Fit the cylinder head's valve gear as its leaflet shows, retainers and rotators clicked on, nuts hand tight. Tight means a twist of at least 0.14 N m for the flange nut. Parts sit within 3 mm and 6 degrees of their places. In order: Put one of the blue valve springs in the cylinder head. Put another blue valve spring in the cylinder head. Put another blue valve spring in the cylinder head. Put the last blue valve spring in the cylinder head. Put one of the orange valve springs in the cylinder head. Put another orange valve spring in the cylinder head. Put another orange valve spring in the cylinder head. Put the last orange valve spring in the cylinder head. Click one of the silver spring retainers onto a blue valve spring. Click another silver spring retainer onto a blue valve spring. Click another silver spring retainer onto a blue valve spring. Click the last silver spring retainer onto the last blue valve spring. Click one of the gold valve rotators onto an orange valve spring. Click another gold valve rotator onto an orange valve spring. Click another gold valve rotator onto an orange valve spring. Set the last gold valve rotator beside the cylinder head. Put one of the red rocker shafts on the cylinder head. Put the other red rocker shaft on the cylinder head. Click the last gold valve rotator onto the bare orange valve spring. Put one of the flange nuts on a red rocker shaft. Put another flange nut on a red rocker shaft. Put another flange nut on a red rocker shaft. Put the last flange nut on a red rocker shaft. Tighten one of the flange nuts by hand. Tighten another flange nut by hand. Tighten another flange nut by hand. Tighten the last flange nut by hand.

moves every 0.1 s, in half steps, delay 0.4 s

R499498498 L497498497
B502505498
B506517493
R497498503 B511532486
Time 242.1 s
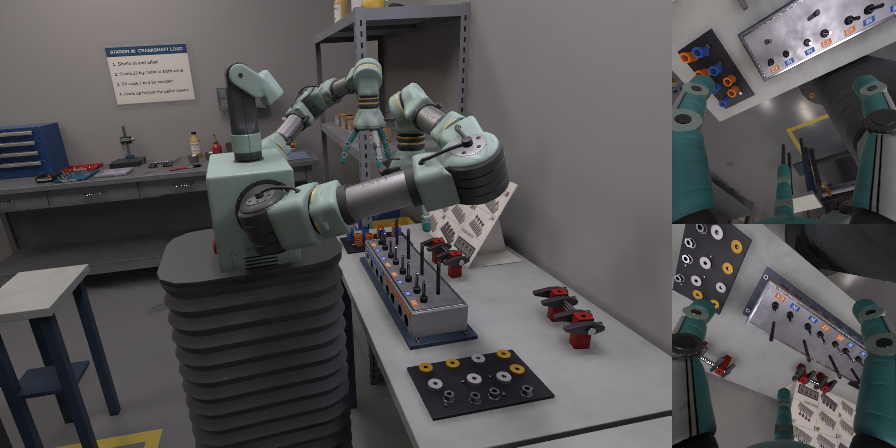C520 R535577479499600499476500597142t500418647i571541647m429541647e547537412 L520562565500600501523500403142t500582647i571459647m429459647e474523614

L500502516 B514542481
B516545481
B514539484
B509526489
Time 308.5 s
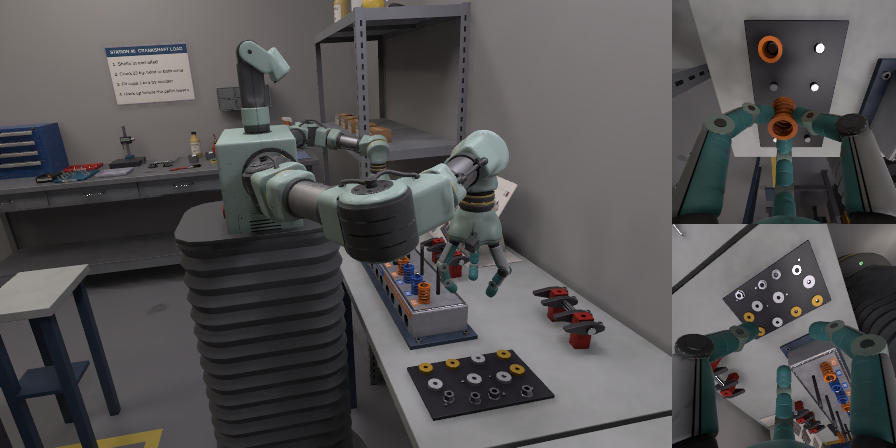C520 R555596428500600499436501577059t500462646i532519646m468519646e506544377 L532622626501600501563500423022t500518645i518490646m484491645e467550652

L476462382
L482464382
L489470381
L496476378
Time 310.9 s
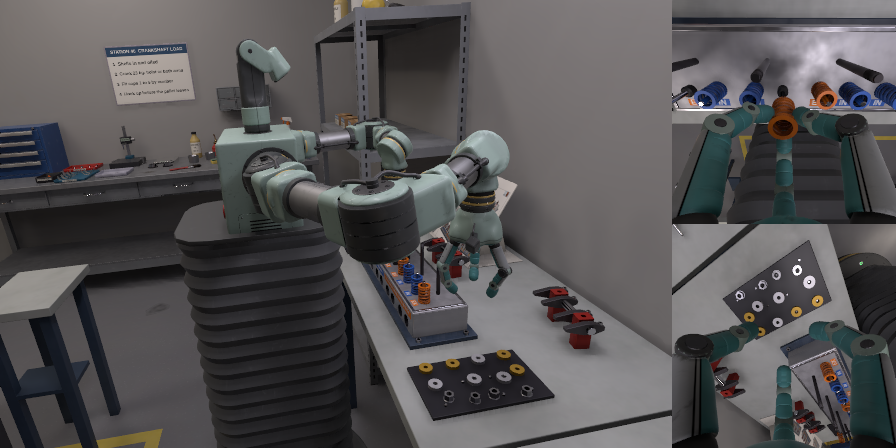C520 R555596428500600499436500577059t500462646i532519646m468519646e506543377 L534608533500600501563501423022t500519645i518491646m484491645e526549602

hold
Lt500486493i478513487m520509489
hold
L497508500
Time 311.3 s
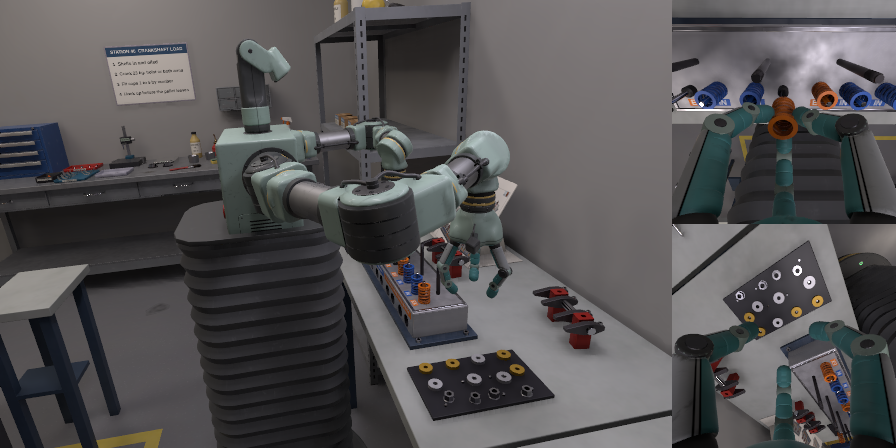C520 R555596428500600499436500577059t500462646i532519646m468519646e506544377 L534609533500600501563500423022t500519645i518491646m484491645e526549603

L496526501
L496550501
L497566503
L498568501
L498554501
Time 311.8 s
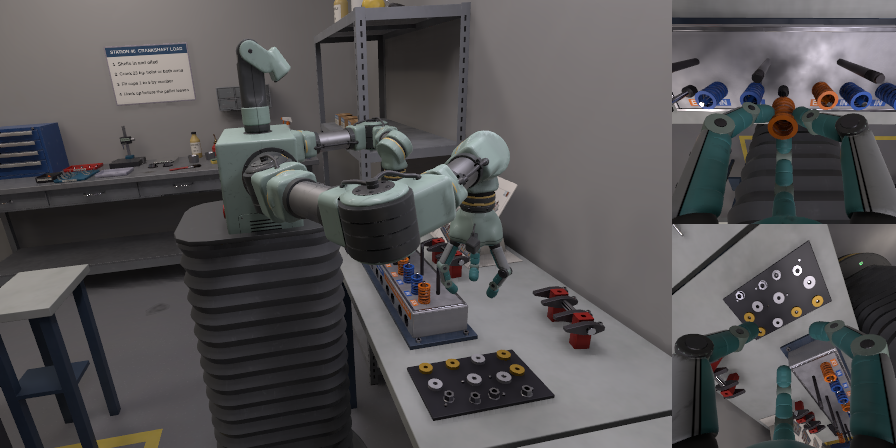C520 R555596428500600499436500577059t500462646i532519646m468519646e506543377 L534609533500600501563500423022t500519645i518491646m484491645e526550603

L498536501t500492497i488507494m510505495
L498518501t500500499i499500500m500500501
Lt500501500i501499500m499499500
Lt500503500i502499500m498499500
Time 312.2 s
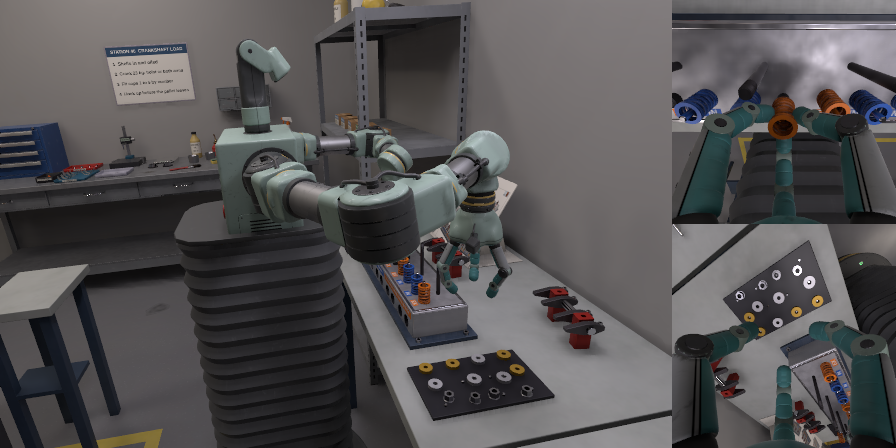C520 R555596428500600499436500577059t500462646i532519646m468519646e506544377 L534621533500600501563501423022t500519645i518491646m484491645e526558602

Lt500504500i503499499m497498499
Lt500506500i504498500m495497500
L497498503i504497500m495497500
Lt500504501m496498501
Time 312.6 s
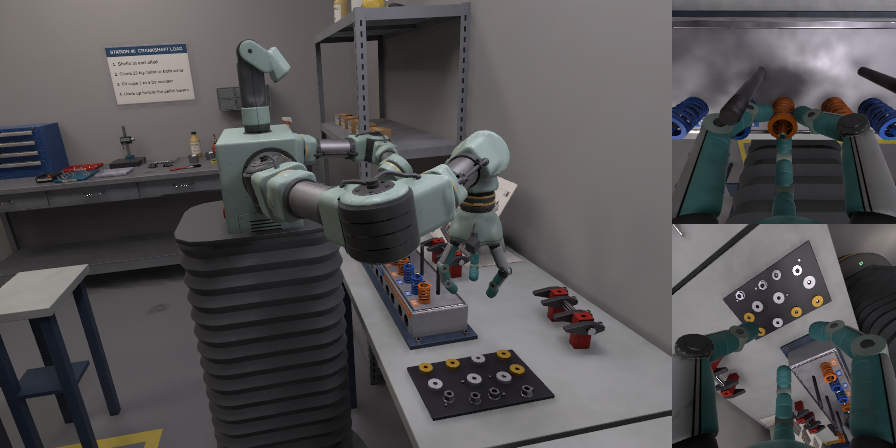C520 R555596428500600499436500577059t500462646i532519646m468519646e506543377 L534625533500600501563501423026t500520645i520489647m482490646e526560602

hold
L496494501
L496478501
L495454504m499499500
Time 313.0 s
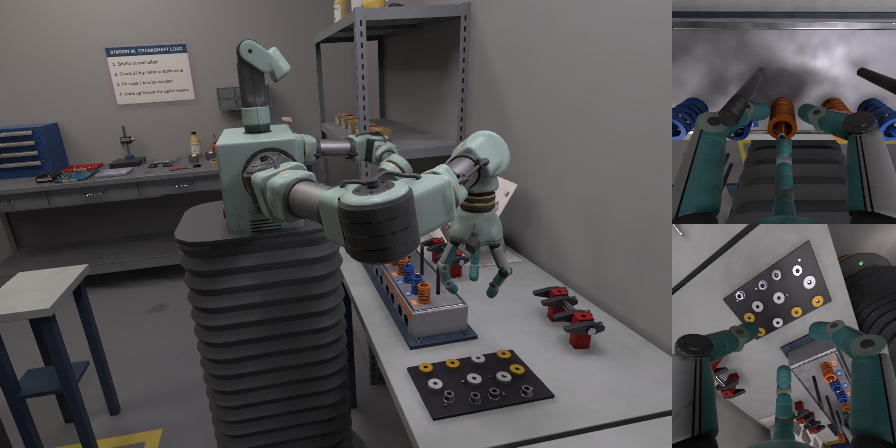C520 R555596428500600499436500577059t500462646i532519646m468519646e506544377 L534625533500600501563501423037t500526646i524487646m477487646e526560602

L491428518
L484416540
L476432575
L470462604
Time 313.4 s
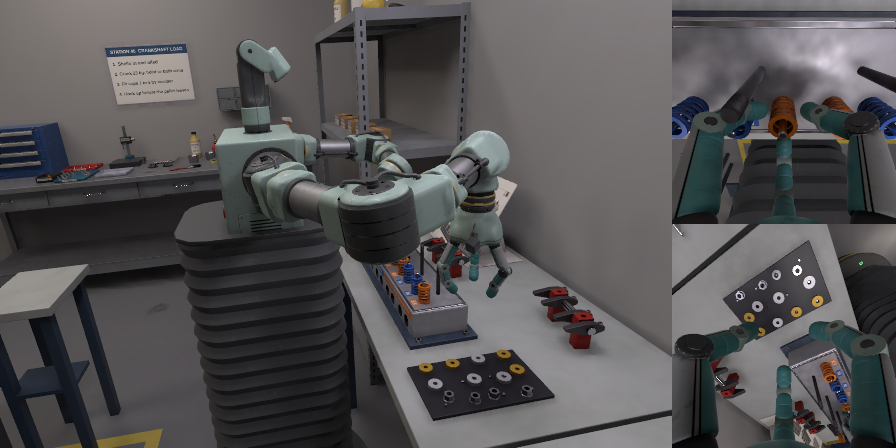C520 R555596428500600499436500577059t500462646i532519646m468519646e506544377 L534623533500600501563500423040t500528646i525486646m476486646e526558603

L469486625
L473496632
L479498630
L482498628
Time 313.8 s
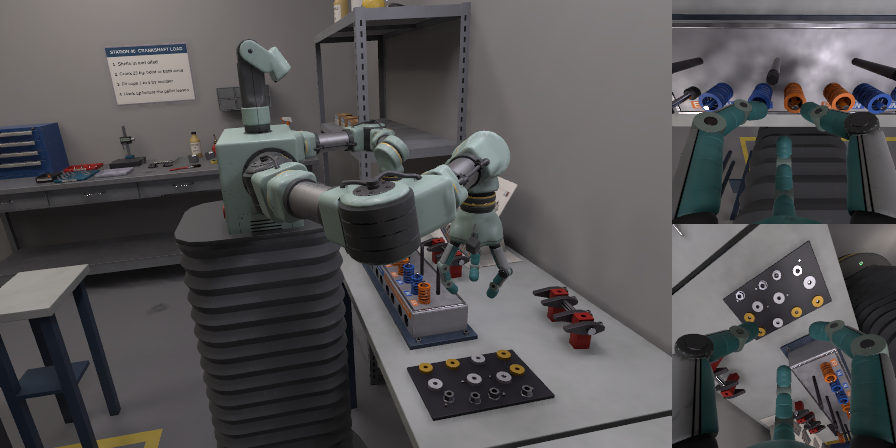C520 R555596427500600499436500577059t500462646i532519646m468519646e506543377 L532610541501600501563500423041t500528646i525486646m475486646e520549614

L492504627
L503510628
L517520626
L528524620
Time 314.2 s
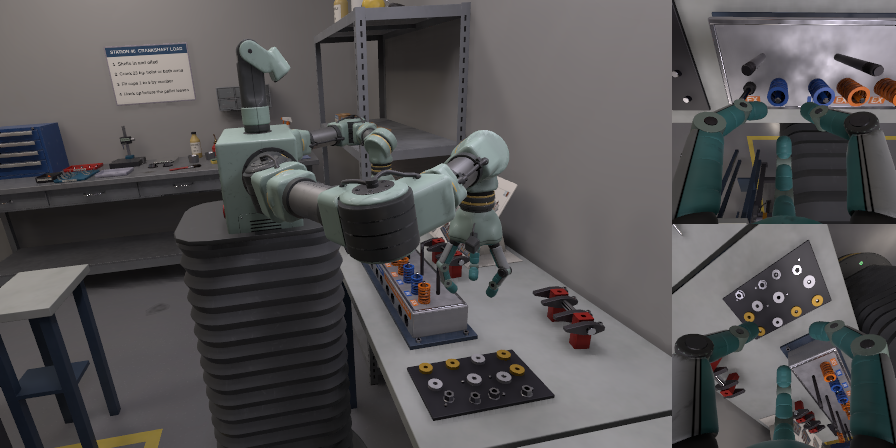C520 R555596428500600499436501577059t500462646i532519646m468519646e506544377 L527610564500600500563500423041t500528646i525486646m475486646e503547633

L537528618
L544528615
L544532615
L541534614
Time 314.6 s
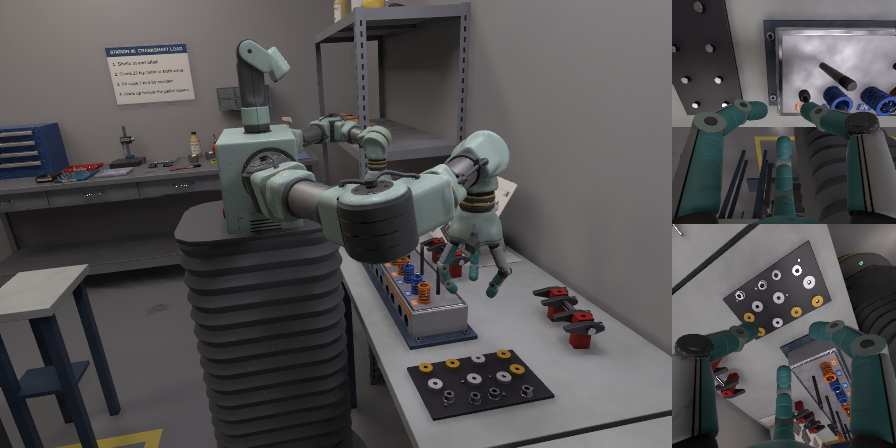C520 R555596428500600499436500577059t500462646i532519646m468519646e506544377 L528612587500600500563500423041t500528646i525486646m475486646e485548645

L540540616
L542542616
L543546610
L541548602
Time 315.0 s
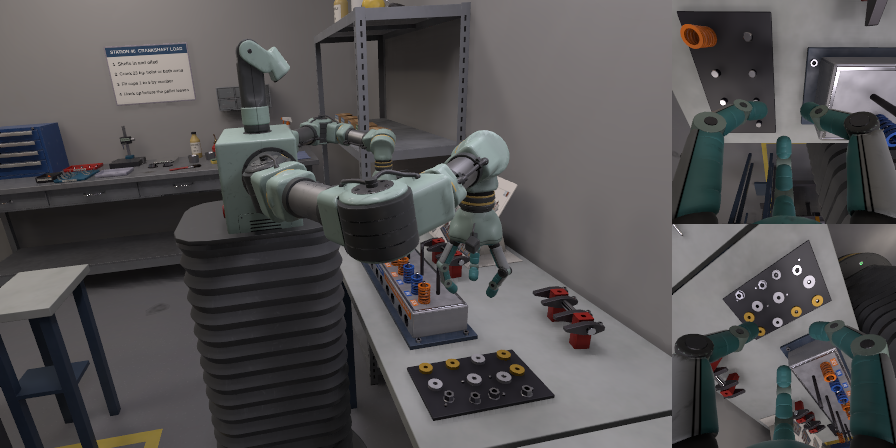C520 R555596428500600499436501577059t500462646i532519646m468519646e506544377 L536618608500600500563500423041t500528646i525486646m475486646e478550648

L531542581
L524532556
L512516529
hold
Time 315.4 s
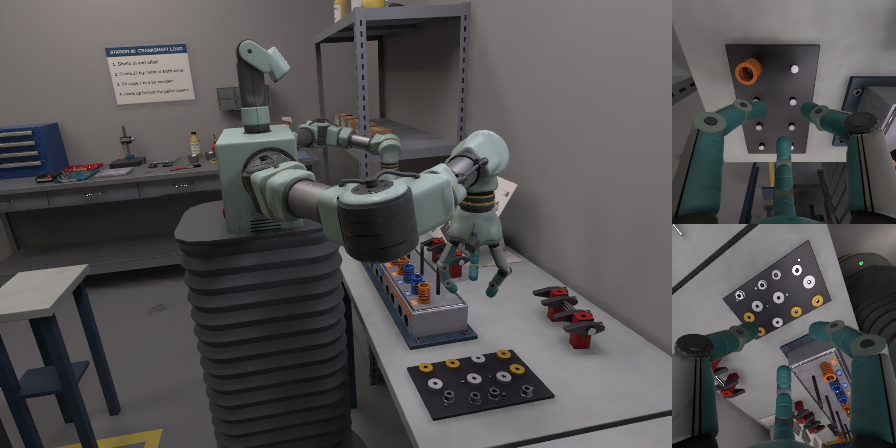C520 R555596428500600499436501577059t500462646i532519646m468519646e506544377 L544626628500600500563500423041t500528646i525486646m475486646e478553648

hold
hold
hold
hold
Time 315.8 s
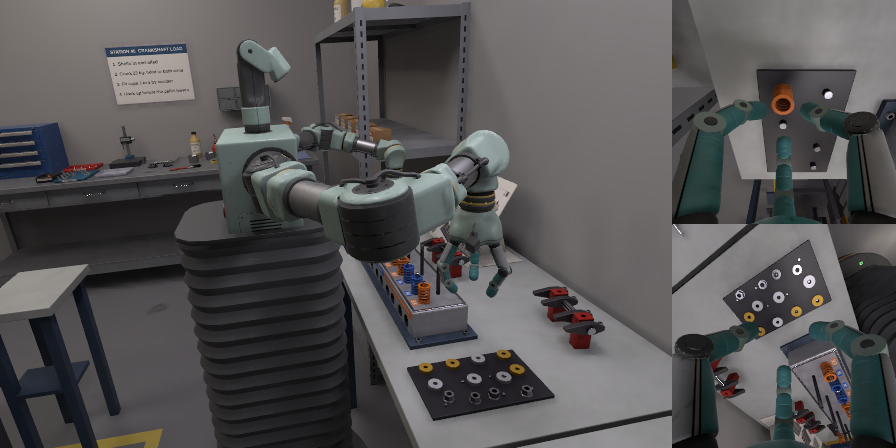C520 R555596428500600499436501577059t500462646i532519646m468519646e506544377 L548632638500600500563500423041t500528646i525486646m475486646e480555647

hold
hold
L499498498
hold
hold
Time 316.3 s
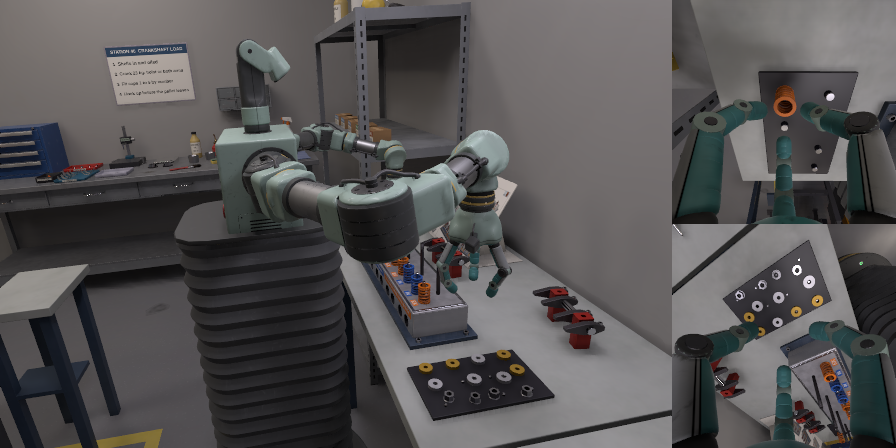C520 R555596428500600499436501577059t500462646i532519646m468519646e506544377 L548632638500600501563500423041t500528646i525486646m475486646e480555647

L499516498t500498499i498501499m502502499
L499536498t500494498i493503498m507504498
L497556497t500499500i498500500m502501500
L497558500t500496499i494503498m505503498
L497540500t500498501i499501501m502501501
L497518500
Lt500498501i499501502
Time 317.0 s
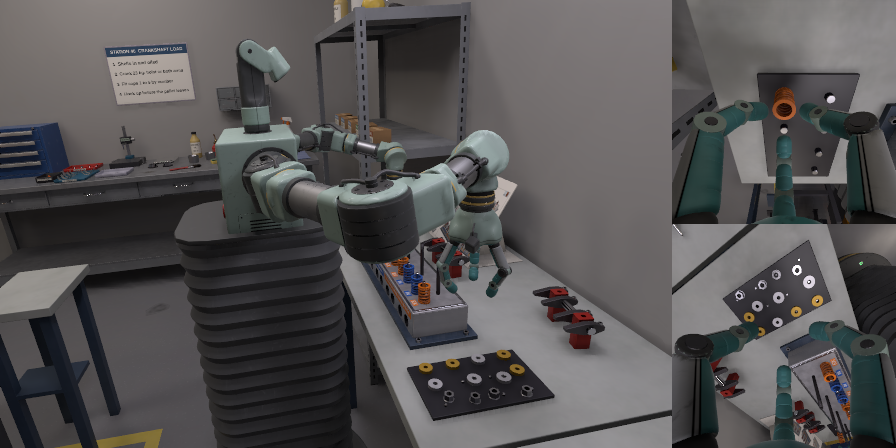C520 R555596428500600499436501577059t500462646i532519646m468519646e506544377 L548636638500600501563501422033t500525645i521488645m479488645e481557647

Lt500496501i498501501m503502501
L497498500i497502500
Lt500492496i490506495m510506495
Lt500486492i481511489m519511489
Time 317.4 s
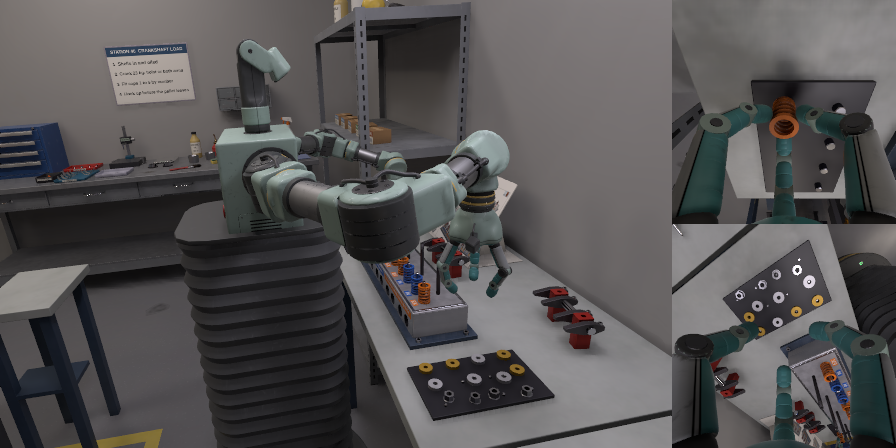C520 R555596428500600499436501577059t500462646i532519646m468519646e506544377 L548643638500600501563500423029t500522646i520489646m481489646e481560646

hold
Lt500488494i483509491m516509491
R501508504 L499486498t500488494i483510490m517509490
R507528512500502500500 L499466498t500487494i482510490m517510490
R519556526500506500500 L499436496
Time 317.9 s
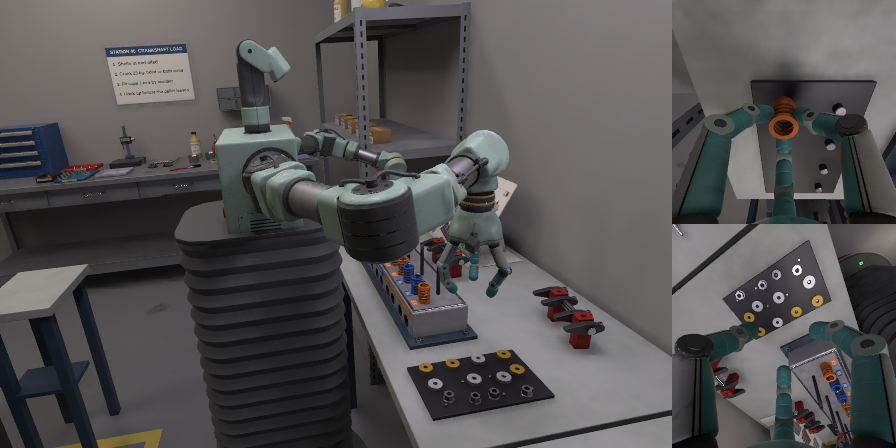C520 R555596428500600499436501577059t500462646i532519646m468519646e506544377 L548643638500600501563500423023t500519646i517490646m483490646e481560646

R531584540500510500500 L499406493t500486493i481511489m518510489
R536604549500514500500t500502500i498499500m502499500 L488398473
R534614550502514499500t500506499i492495498m508495498 L471410446t500485493i480511489m519510489
R526618546502514499500t500505500i496498500m504498500 L453434416t500484492i479512487m520511488
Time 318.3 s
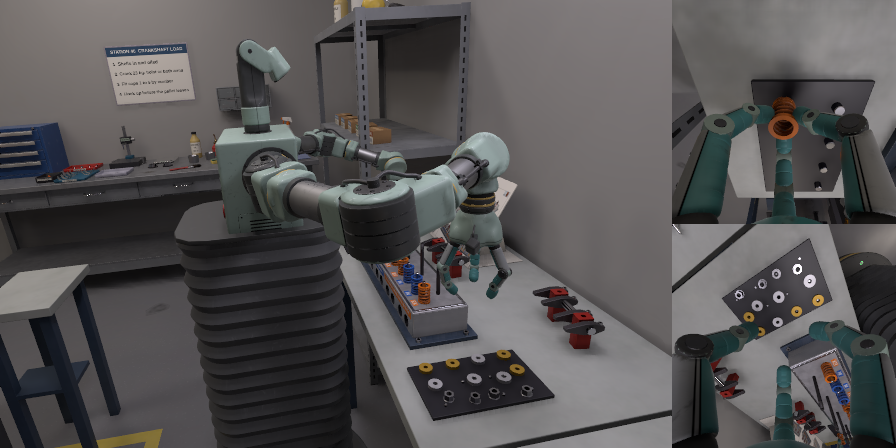C520 R556599429500600499436501577059t500462646i532519646m468519646e509545378 L548640638500600501563500423023t500519645i517490646m483491646e481558647

R518622537500514497500t500504500i497498500m503498500 L446450402i478512487
R512612527500514497500t500503501i498499501m502499501 L444458393
R507590518500510497500t500504501i497498501m503498501 L444462390
R505556509502506499500t500503499i497498499m503498499 L444462390
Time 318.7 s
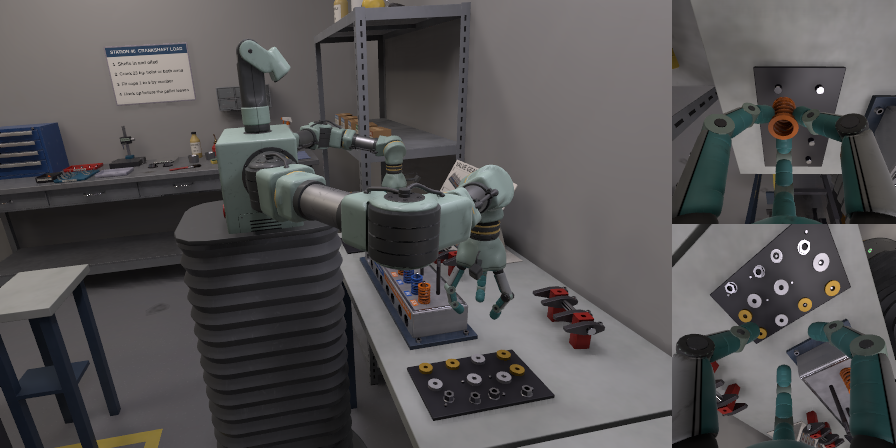C520 R563618438499600499443500582051t500466646i528516646m472516646e518553385 L546624632501600501563500423022t500519645i518490646m484491645e477551649

R501526504t500511496i487492495m513492495 L444462390
R500506500t500504499i496498499m504498499e504508505 L444462387e535484486
Rt500506499i492496498m508496498e507494505 L448464385e552482475
Rt500495502i506504503m494504503 L461468382
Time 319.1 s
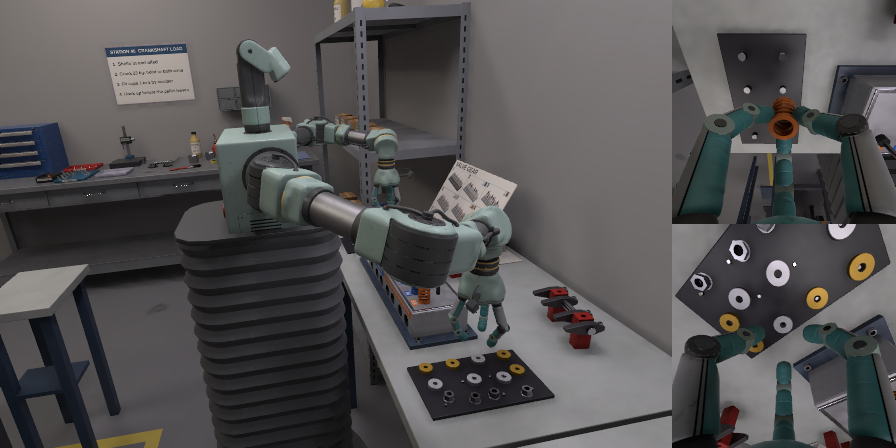C520 R565637443500600499449500586044t500470647i526515647m474515647e522562389 L536617613501600501563500423022t500519645i517490646m484491645e476549649

L478476380
L497484393
L507494415
Ri501500500 L509498445
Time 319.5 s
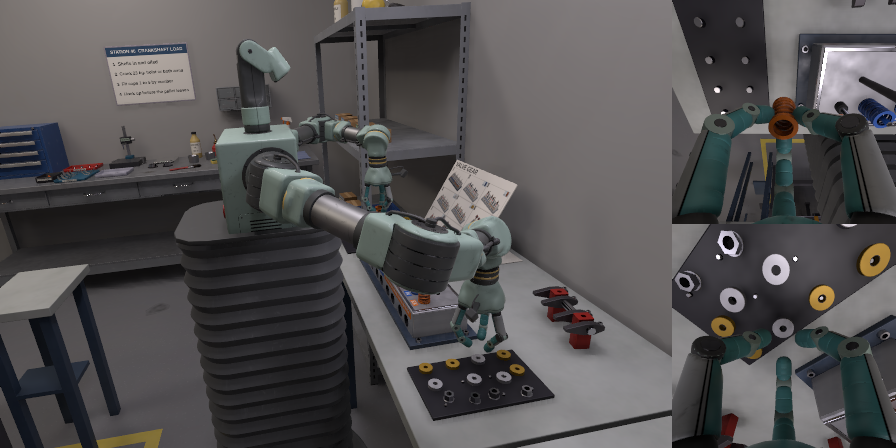C520 R565639443500600500450500586027t500477645i518510644m482510644e523561389 L527610592501600501563500423022t500519645i517490646m484491645e484546646

hold
hold
hold
hold
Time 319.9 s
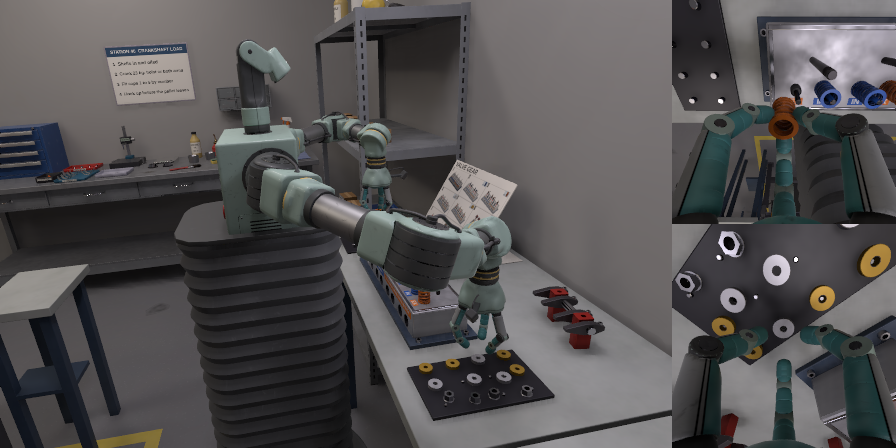C520 R566639443500600500450500586040t500472646i524514647m476514647e523561389 L527608574500600501563501423022t500519645i517490646m484491645e498546637

hold
hold
L498498501
hold
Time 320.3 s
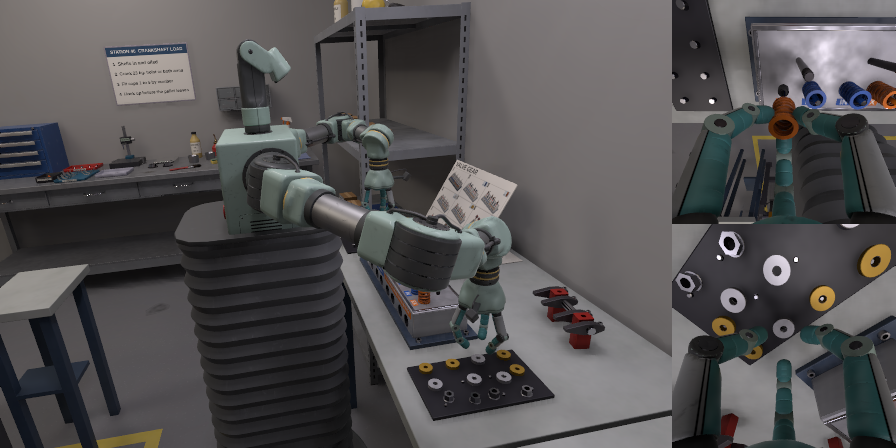C520 R565639443500600500450500586040t500472646i524514647m476514647e523561389 L527608572500600501563501423022t500519645i517490646m484491645e498546637

hold
L497518503
L498538501
L498562501
L500572500
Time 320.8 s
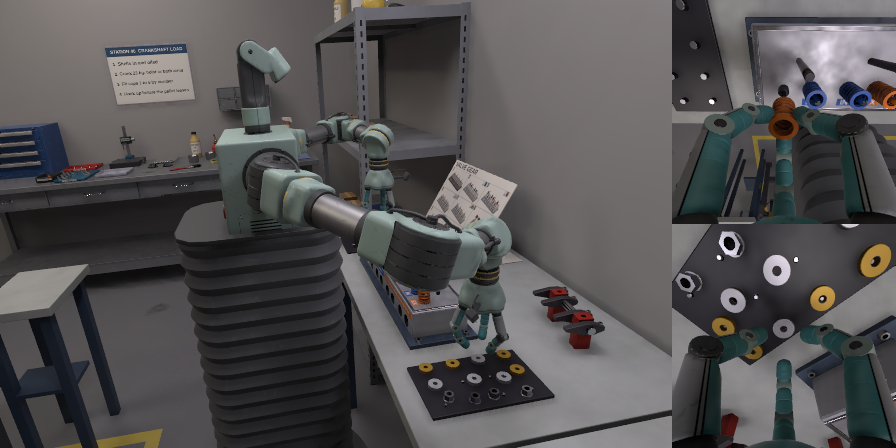C520 R566639443500600500450500586040t500472646i524514647m476514647e523561389 L527608572500600501563500423022t500519645i517490646m484491645e498546637

L500564500
L500548500t500488495i484510491m515508492
L497526500t500496499i494504498m505503498
L497512500t500501500i501500500m499500500
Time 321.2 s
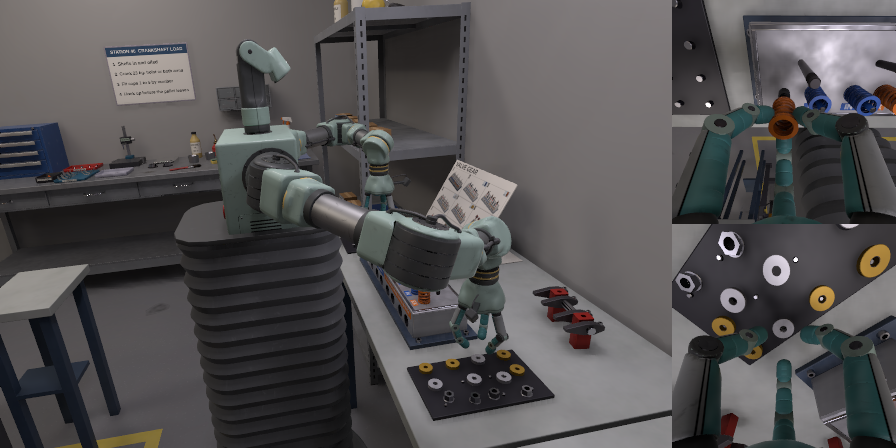C520 R565639443500600500450500586040t500472646i524514647m476514647e523561389 L528616573500600501563501423022t500519645i517490646m484491645e499552636

Lt500502500i502499500m498499500
Lt500503500i503498500m498499500
Lt500504500i503498500m497498500
Lt500505500i504497500m495497500
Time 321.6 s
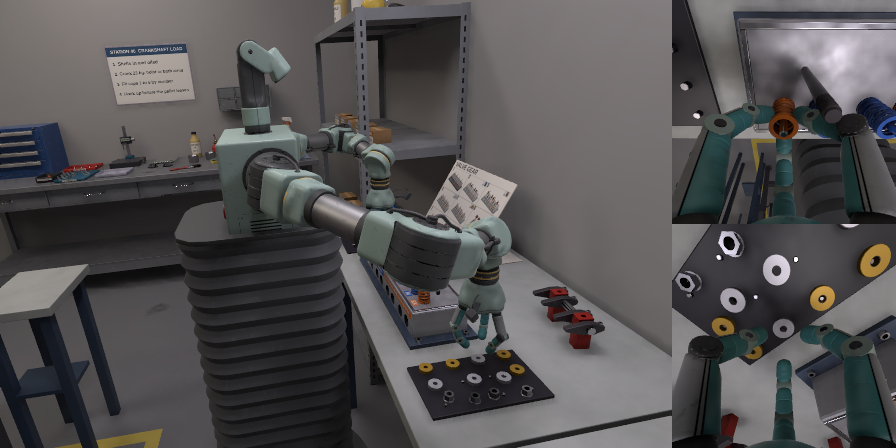C520 R565639443500600500450500586040t500472646i524514647m476514647e523561389 L528625572500600501563501423024t500520646i518490646m483490646e499556636

Lt500504500m495497500
Lt500503500i503498500
Lm498499501
hold
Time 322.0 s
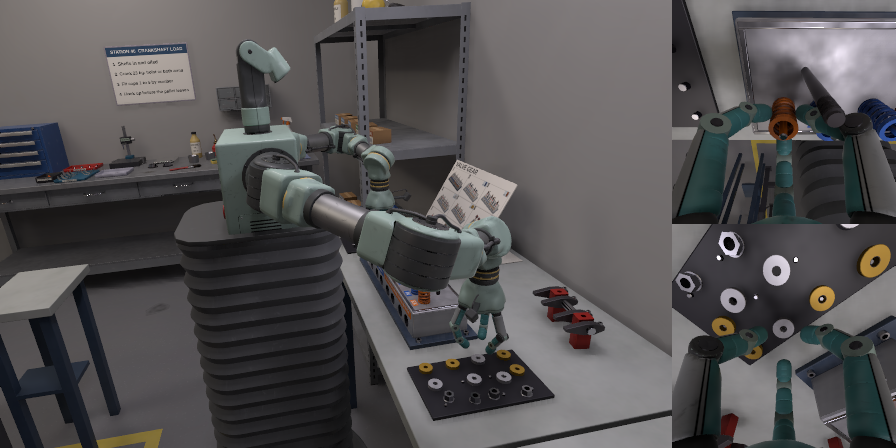C520 R566639443500600500450500586040t500472646i524514647m476514647e523561389 L528625572500600501563500423032t500524646i521488646m480488646e499556636

hold
L497498500
hold
hold
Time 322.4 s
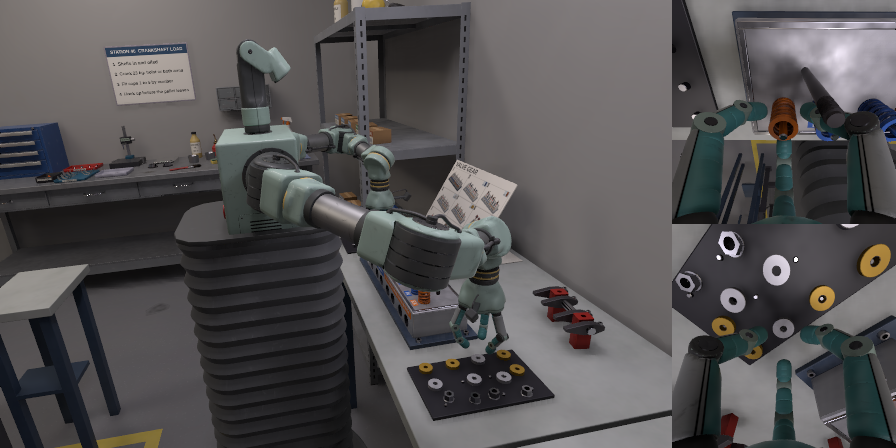C520 R566639443500600500450500586040t500472646i524514647m476514647e523561389 L528625572500600501563500423041t500528646i525486646m475486647e499556636

R497514500t500502500i497498499m503498499
R497532500t500505498i492496497m508495497
R497548500t500501500i499500500m501500500
R500548500t500502501i499499501m502499501
R497534500t500509501i494497501m502499501
R499516498i497498501
Rt500505500i496498500m504497500
Ri499499500m500499500
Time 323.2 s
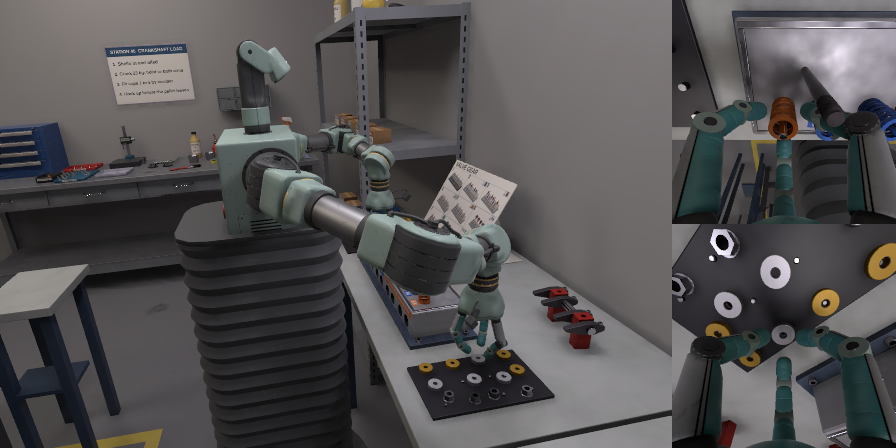C520 R565645443500600500450500586033t500475646i520512645m480512646e523565390 L528625572500600501563500423041t500528646i525486646m475486647e499556636

Rt500507497i491494495m508495496
Rt500513494i483490491m515491492
Rt500517491i479487487m520488488
Ri480487488m519489489 L497494500
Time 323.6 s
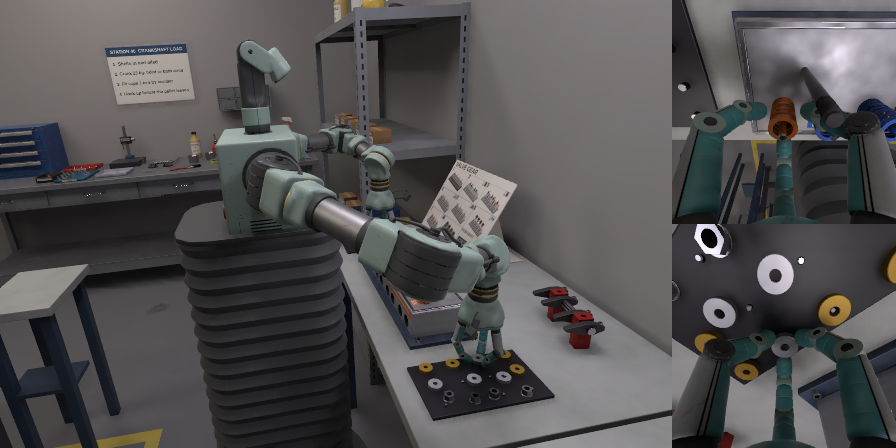C520 R566649442500600500450500586025t500481647i518511647m481511647e523566391 L528625572500600501563500423041t500528646i525486646m475486647e499556636

R497496503i482487489 L496474501
R497492503 L494450502500498500500
R497488503 L495428512500488500500
R497484500 L492422522500476500500
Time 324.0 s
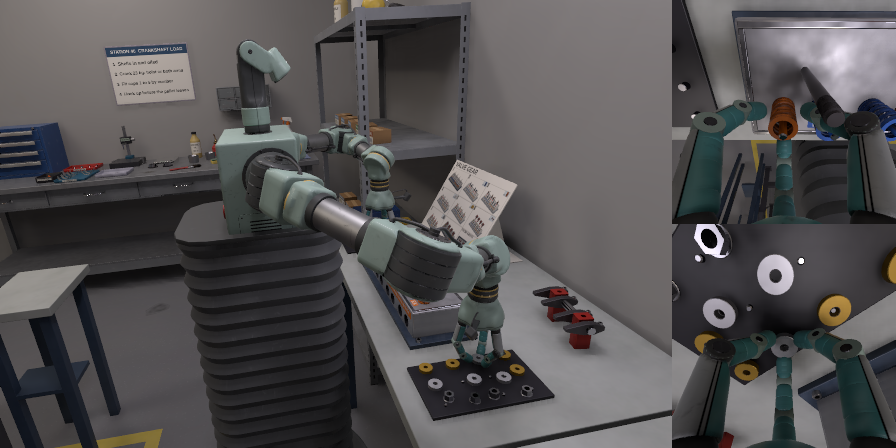C520 R566649442500600500450500586022t500482646i516511646m483510646e523566391 L528625572500600501563500423041t500528646i525486646m475486647e499556636

R497470500 L493434532500466500500
R496450501500498500500 L491454536500458500500
R489422512500494500500 L491472539500456500500
R477402525498492501500 L491482539500454500500
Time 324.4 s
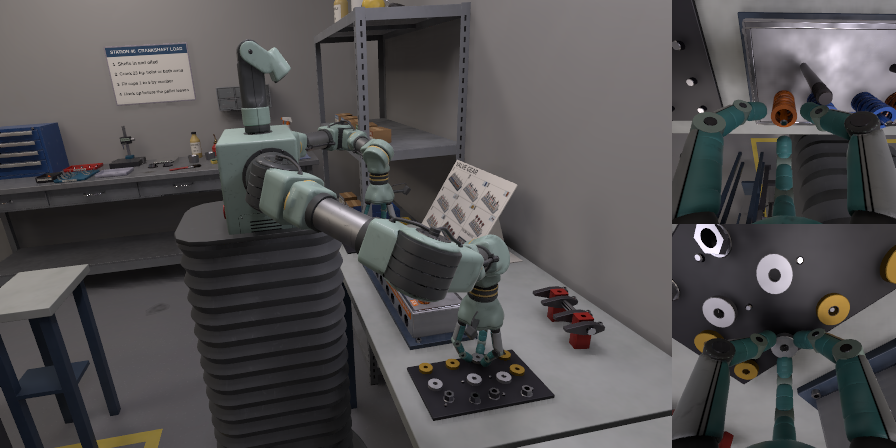C520 R565648443500600500450500586022t500482646i516510646m483511646e523566391 L527616573500600501566500425041t500528646i525486646m475486647e497550638

R456400544498492501500 L491486539500454500500
R441410560498492501500 L492488540500454500500
R433418572500492500500 L492488540500454500500
R432422578500492500500 L492488540500456500500
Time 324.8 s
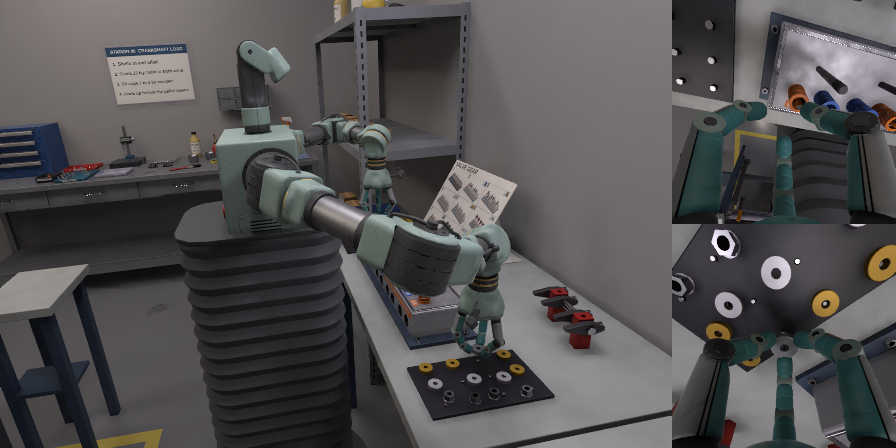C520 R565639443500600500448500585022t500482646i516511646m483511646e522560389 L526608580500600501583500444041t500528646i525486646m475486647e491548642

R432424583500492500500 L491488539500454500500
R434430589500492500500i482486489m517488490e553468554 L492488538500454500500
R444444602501492502500 L492488538500454500500
R459460613500492503500 L492488538500456500500
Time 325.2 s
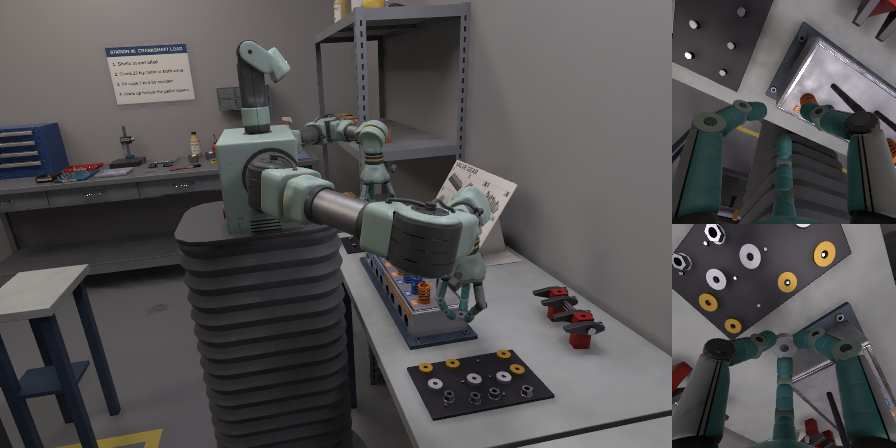C520 R555623454500600499444501583022t500482646i516510646m483511646e525555391 L525606587500600501595500470041t500528646i525486646m475486647e484548646

R473480620500492503500 L492486538500456500500
R482496615500492500500 L491486539500454500500
R488518586500494500500 L492486538500454500500
R494532549 L491486536500454500500
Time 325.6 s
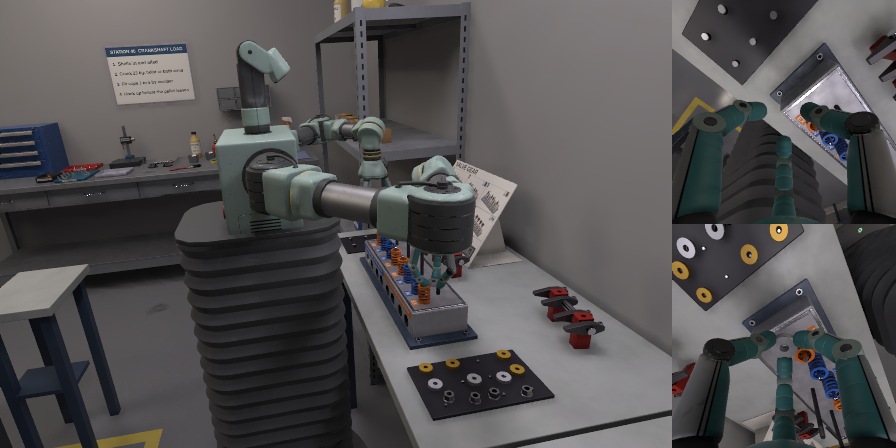C520 R544611471501600499440501580022t500482646i516510646m483510646e536550403 L524605594500600500600500498041t500528646i525486646m475486647e478548648

R496528517 L491484533501456502500
L491484533501454502500
L491484533502454499500
L491486536502454499500
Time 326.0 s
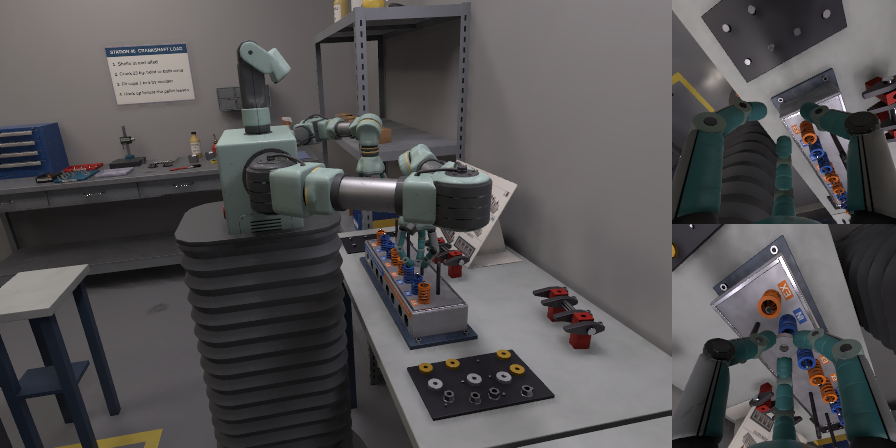C520 R541612490500600498436501577022t500482646i516510646m483510646e546553420 L523603601500600500596500526041t500528646i525486646m475486647e472548651

Ri483486489 L491486536500458500500
L493488532500462500500
L494490521500474500500
hold
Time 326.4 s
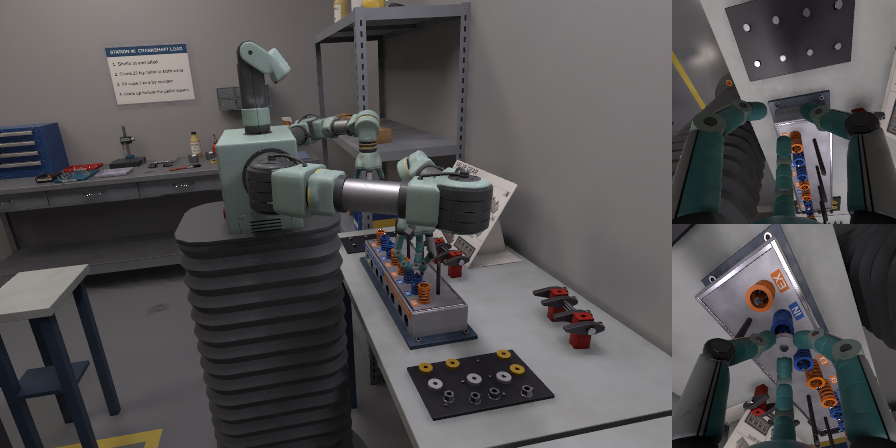C520 R541615491500600499436501577022t500482646i516510646m483510646e546554421 L521600608500600500585500553041t500528646i525486646m475486647e466548652

hold
hold
hold
L497498497
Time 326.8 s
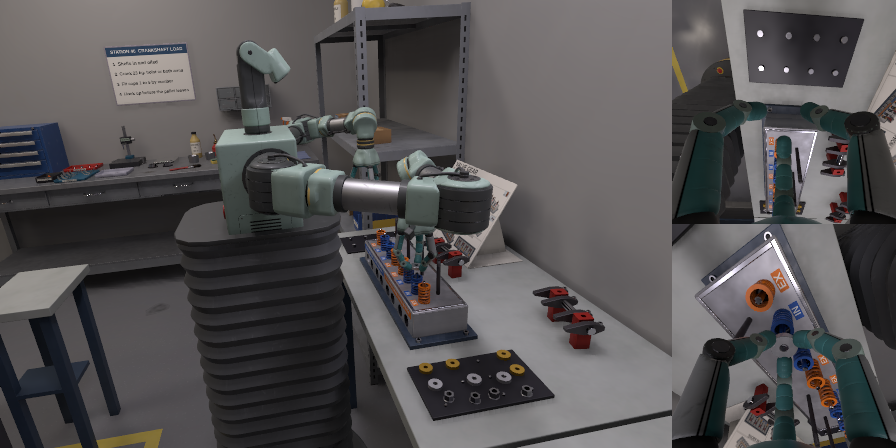C520 R541615491500600499436501577022t500482646i516510646m483510646e546554421 L520599613500600500572501570041t500528646i525486646m475486647e463548653

hold
L499498496
R499498496 L498498494
hold
hold
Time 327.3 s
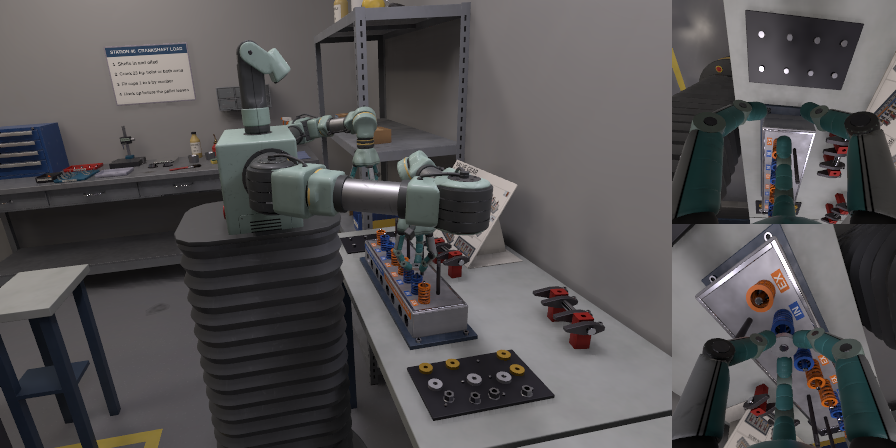C520 R541615491500600499436501577022t500482646i516510646m483510646e546554421 L520599613499600500572501570041t500528646i525486646m475486647e463548653

hold
Ri483486489m516487490
hold
hold
R497502497
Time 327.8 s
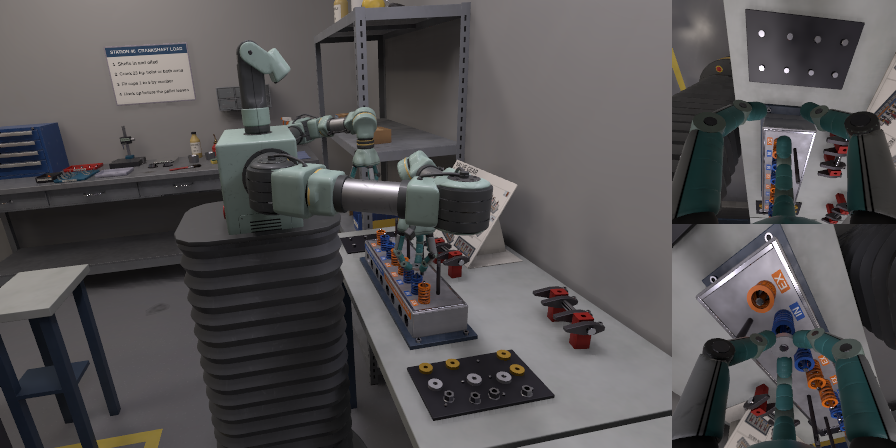C520 R541615490500600499436501577022t500482646i516510646m483510646e546554421 L520599613499600500572501570041t500528646i525486646m475486647e463548653

R499506496
R498510494
R497510497
R497510497
